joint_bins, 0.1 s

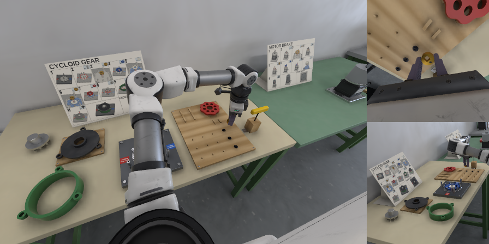R joints 2 105 98 90 74 82 -145, 628 -401 50, 0 0 -100, 83 -56 0, 30. Torso joints 605. Base. Camera 246 -28 535, 66 -24 -72, -34 -94 0

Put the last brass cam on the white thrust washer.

115 129 122 140 128 130 160 1 128 128 128 128
